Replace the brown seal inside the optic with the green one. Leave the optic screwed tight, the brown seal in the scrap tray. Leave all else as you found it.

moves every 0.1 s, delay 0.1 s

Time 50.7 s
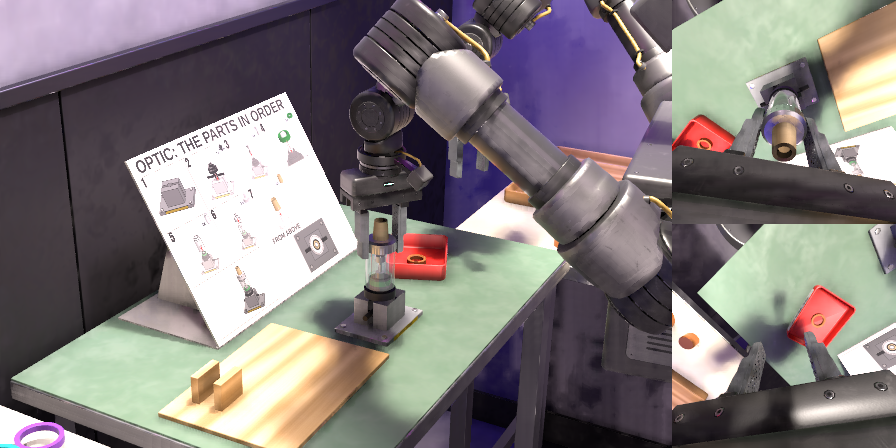C523 R554646658500600500418500442048e604562695 L515658603500600500405500469046e520567543

L500501500500560500500
L500501500500560500500
L500501500500559500500e510491502
L500501500500560500500
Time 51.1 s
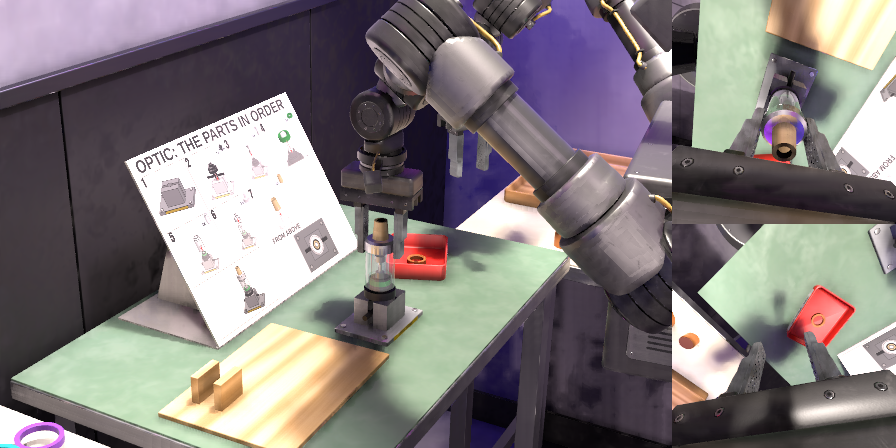C523 R554646658500600500418500442048e604562695 L515658603500600500413500550046e523564544

L500501500500560500500
L500501500500559500500
L500501500500559500500
L500501500500560500500e502498500
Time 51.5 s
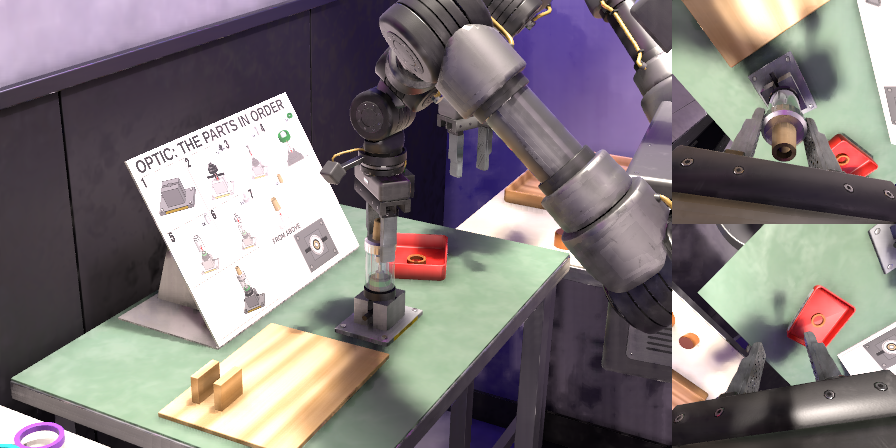C523 R554646658500600500418500442048e604562695 L515658603500600500479500598046e527561545

L500501500500559500500e497502499
L500501500500559500500
L499501500500560500500e499500500
L500501500500559500500
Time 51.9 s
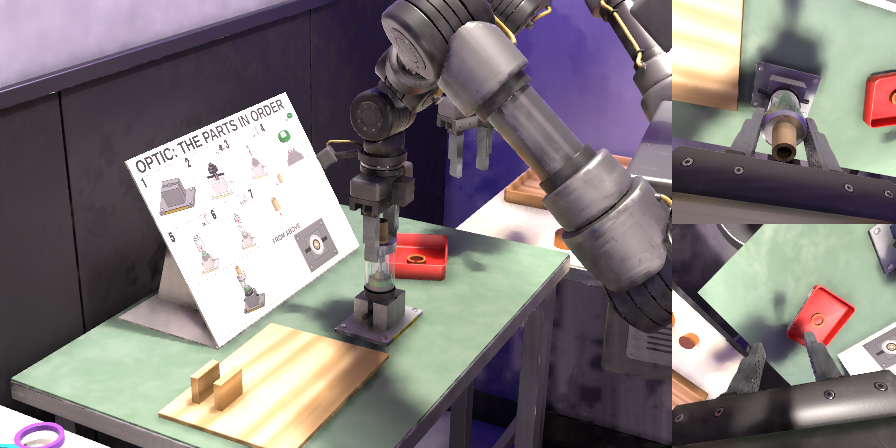C523 R554646658500600500418500442048e604562695 L515658603500600500559500581046e528560545

L500501500500559500500e498502499
L500501500500560500500
L500501500500560500500e497502499
L500501500500559500500
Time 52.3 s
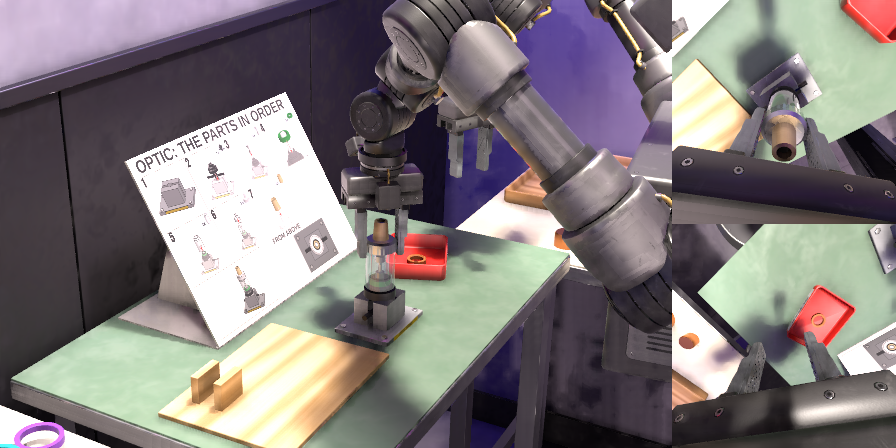C523 R554646658500600500418500442048e604562695 L515658603500600500600500510046e528560545

L500501500500559500500e497502500
L500501500500560500500
L500501500500560500500e500501500
L500501500500559500500e500501501
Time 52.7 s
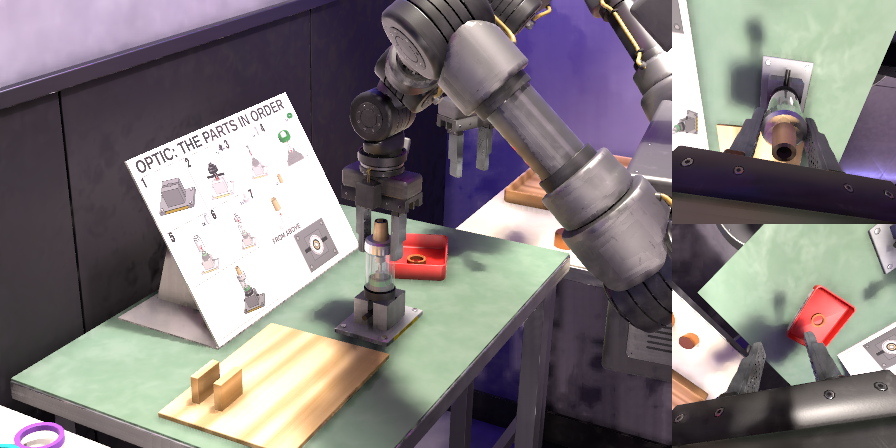C523 R554646658500600500418500442048e604562695 L515658603500600500574500433046e528560545

L500501500500559500500
L500501500500560500500
L500501500500556500500
L500501500500537500500
